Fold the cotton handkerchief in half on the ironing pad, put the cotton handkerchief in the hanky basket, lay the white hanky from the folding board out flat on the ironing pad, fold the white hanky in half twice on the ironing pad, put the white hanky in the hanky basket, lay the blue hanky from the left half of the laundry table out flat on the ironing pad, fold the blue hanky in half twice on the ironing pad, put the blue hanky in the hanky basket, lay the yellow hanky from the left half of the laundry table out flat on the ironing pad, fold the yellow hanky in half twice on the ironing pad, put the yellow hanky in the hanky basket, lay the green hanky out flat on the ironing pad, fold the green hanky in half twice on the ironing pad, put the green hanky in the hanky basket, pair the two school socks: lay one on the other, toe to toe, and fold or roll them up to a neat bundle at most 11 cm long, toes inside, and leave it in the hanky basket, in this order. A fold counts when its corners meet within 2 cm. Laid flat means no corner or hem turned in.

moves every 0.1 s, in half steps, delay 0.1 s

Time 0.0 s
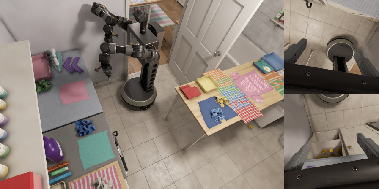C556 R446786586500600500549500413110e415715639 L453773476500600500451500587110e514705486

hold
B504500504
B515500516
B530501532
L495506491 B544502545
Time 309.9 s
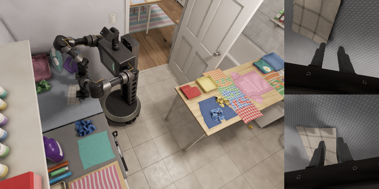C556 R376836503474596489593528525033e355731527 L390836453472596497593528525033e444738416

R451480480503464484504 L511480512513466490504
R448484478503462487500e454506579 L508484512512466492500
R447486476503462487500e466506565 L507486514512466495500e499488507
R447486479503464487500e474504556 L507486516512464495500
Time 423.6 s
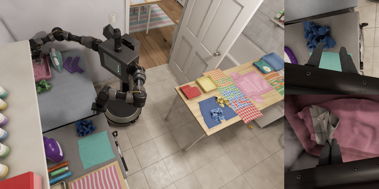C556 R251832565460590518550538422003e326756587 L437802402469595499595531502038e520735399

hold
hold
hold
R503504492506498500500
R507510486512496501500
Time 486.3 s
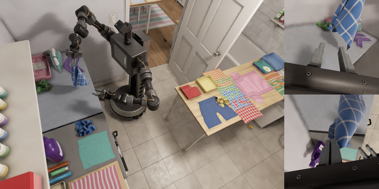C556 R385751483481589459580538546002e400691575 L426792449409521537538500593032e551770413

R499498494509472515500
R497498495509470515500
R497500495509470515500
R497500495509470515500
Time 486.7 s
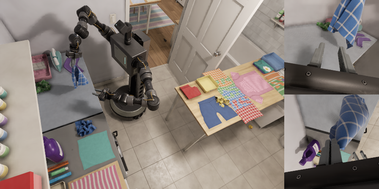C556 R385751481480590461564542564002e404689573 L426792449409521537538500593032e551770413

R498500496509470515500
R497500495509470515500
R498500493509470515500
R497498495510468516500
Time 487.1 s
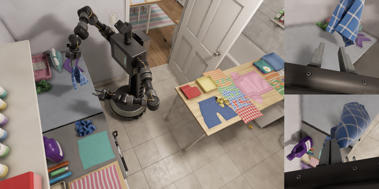C556 R384751480479590462544543578002e407689571 L426792449409521537538500593032e551770413

R498498496510468516500
R498500496509468515500
R497500495507470516500
R497500495509470515500
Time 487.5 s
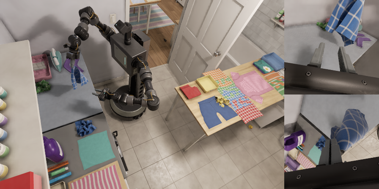C556 R384751479477590464523541588002e409688570 L426792449409521537538500593032e551770413

R498500496509470515500e508502491
R500500497509470515500 Le498492499
R500500497509470515500e499504492
R500498497510470516500
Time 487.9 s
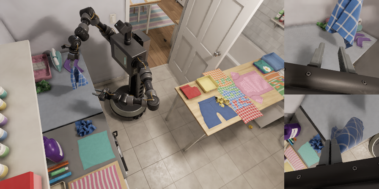C556 R383751478475590464496536593002e411689568 L426792449409521537538500593032e551769413

R498500496509470515500e499502492
R499500494509470515500e499506492
R499500494509470515500
R500500497510470516500
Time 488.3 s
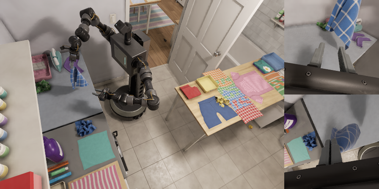C556 R383751477473590465473528592002e411689566 L426792449409521537538500593032e551769413

R501500498510470516500e505498497
R501498496509468515500
R499500494509470515500e498502496
R498500496509472515500
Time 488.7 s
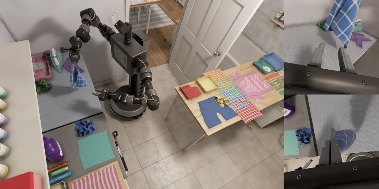C556 R383751476471589465450518585002e412689565 L426792449409521537538500593032e551768413

R500500497507476513500
R501498498505482509500
R500498500503488505500
hold
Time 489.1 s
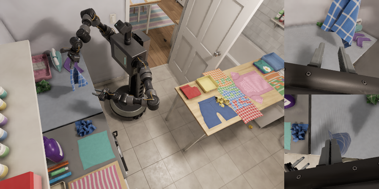C556 R383751475469588464437509577002e413689565 L426792449409521537538500593032e551768413

hold
R500500500500498500500
hold
hold
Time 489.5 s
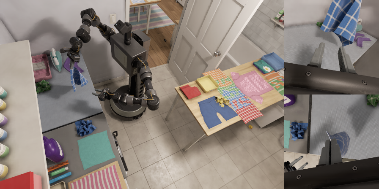C556 R383751475470588464435508575002e413689565 L426792449409521537538500593032e551768413

hold
hold
hold
hold
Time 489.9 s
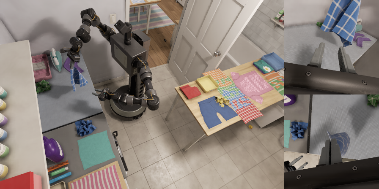C556 R383751475470588464435508575002e413689565 L426792449409521537538500593032e551768413

hold
hold
hold
hold
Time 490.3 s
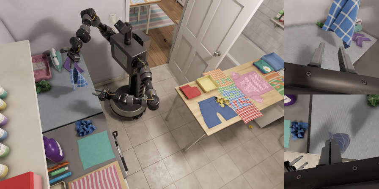C556 R383751475470588464435508575002e413689565 L426792449409521537538500593032e551768413

hold
hold
hold
hold
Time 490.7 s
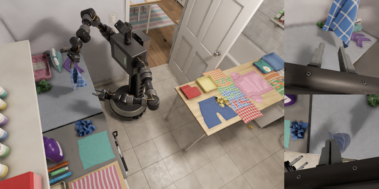C556 R383751475470588464435508575002e413689565 L426792449409521537538500593032e551768413

hold
hold
hold
hold
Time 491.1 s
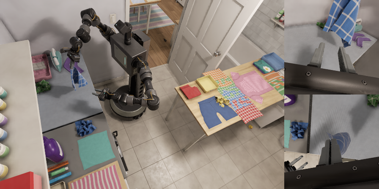C556 R383751475470588464435508575002e413689565 L426792449409521537538500593032e551768413

hold
hold
hold
hold
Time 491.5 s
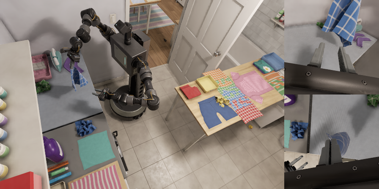C556 R383751475470588464435508575002e413689565 L426792449409521537538500593032e551768413

hold
hold
hold
hold
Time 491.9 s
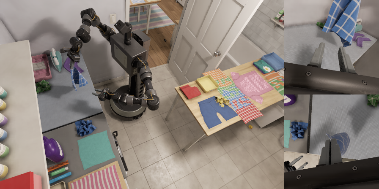C556 R383751475470588464435508575002e413689565 L426792449409521537538500593032e551768413

hold
hold
hold
hold
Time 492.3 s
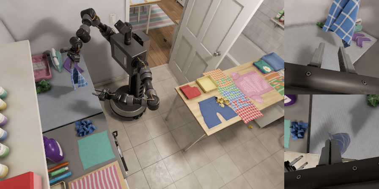C556 R383751475470588464435508575002e413689565 L426792449409521537538500593032e551768413

hold
hold
hold
hold
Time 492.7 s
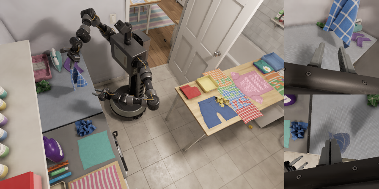C556 R383751475470588464435508575002e413689565 L426792449409521537538500593032e551768413

hold
hold
hold
hold
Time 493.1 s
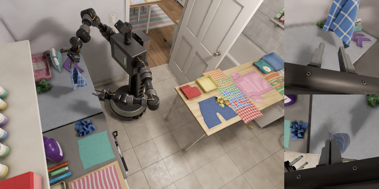C556 R383751475470588464435508575002e413689565 L426792449409521537538500593032e551768413

hold
hold
hold
hold
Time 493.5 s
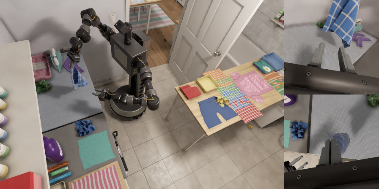C556 R383751475470588464435508575002e413689565 L426792449409521537538500593032e551768413

hold
hold
hold
hold
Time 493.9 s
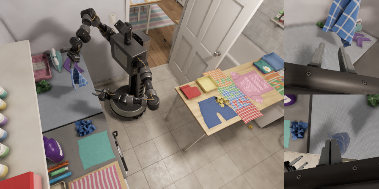C556 R383751475470588464435508575002e413689565 L426792449409521537538500593032e551768413

hold
hold
hold
R500500503503494503500 L499502502499502502500
R500500503505486507500e498502499 L496504502499504502500
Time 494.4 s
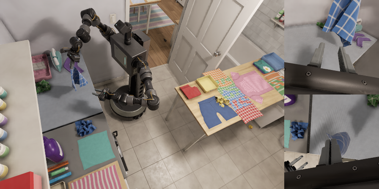C556 R383751475470588464434508575002e413689565 L426792449409521537538500593032e551768413

R500500503508478509500 L496504502502506501500
R500500503510472510500e493506497 L496504502502508501500
R500500503511470512500 L496506502502508501500
R499500504513470513500 L495508503502508501500
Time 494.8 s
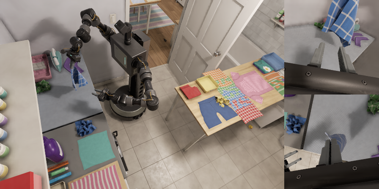C556 R383751476470589465421498562002e412689565 L425793450411519542543500590032e549769413

R500500503513470513500 L496508502502508501500
R502500504512470510500e501498498 L496506502500508503500
R502500504512470510500 L496506502500508503500
R499500504511470512500e498500499 L493506502502508501500
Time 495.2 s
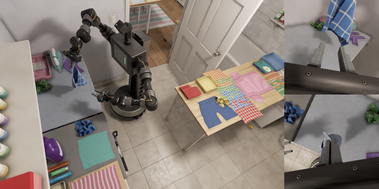C556 R383751476470589466412488545002e413689565 L424794450413518546547500588032e547770412

R499500504511470512500 L495506503502508501500
R500500503511470512500e498502499 L496506502502508501500
R500498503511470512500 L496506502500508503500
R500500503513470513500 L496506502499508502500
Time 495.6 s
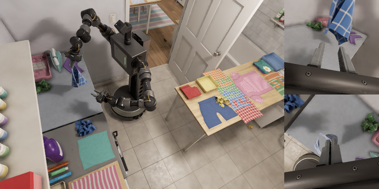C556 R383751477470589467406477524002e413689565 L423796450416516552552499585032e545771412

R501500506511470512500e503498500 L496506502500508500500
R502500504511470512500 L496504502502508501500
R499498504512470510500e494504498 L494506501502508501500
R500498503512470510500 L495506503500508503500
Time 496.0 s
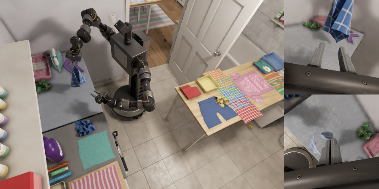C556 R383751478469590468405468501002e414688565 L422797451419515557557500582032e543772412

R500500503510472510500 L496506502500508503500
R500502503510476510500 L496504502502506501503
R500500503506482508500e500502497 L497502500502504501500
R500498503506488505500 L499502502
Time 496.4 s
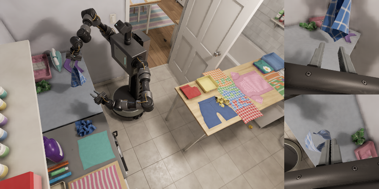C556 R383751478469590469410462480002e414688565 L421798451422514561561500579033e540773411

R499500502503494503500 L499502502500502500495
hold
hold
hold
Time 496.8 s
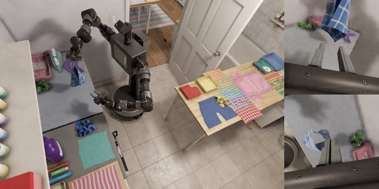C556 R383751478469590469411461476002e414689564 L421798451422514562562500578030e539773411

hold
hold
hold
hold
